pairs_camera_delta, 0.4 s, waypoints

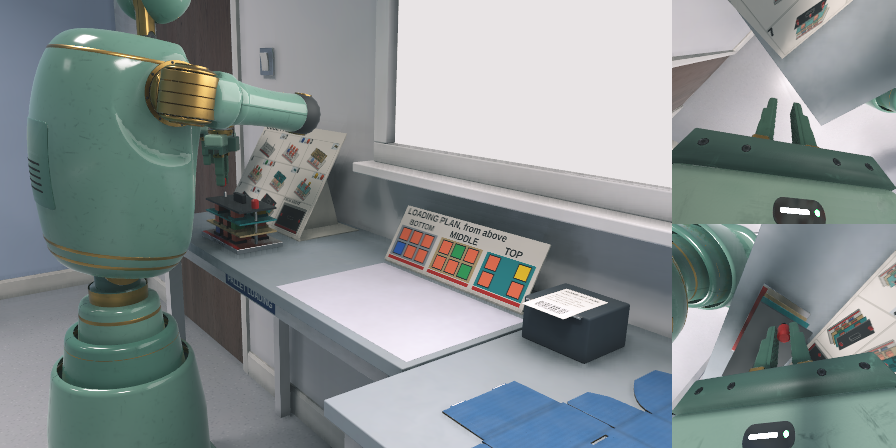R -295 -114 1622, 0 97 25, 17 -24 96, 17. L -380 -192 1879, 1 97 25, -26 25 -93, 20. Base. Camera 441, 0 -97 -25

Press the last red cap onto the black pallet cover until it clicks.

R: position x=+4 y=+6 z=+0 rotation rx=+0.0 ry=+0.0 rz=+0.1 grip=-10 | L: position x=+0 y=+0 z=+0 | base forward=+0 left=+0 turn_left=+0.0
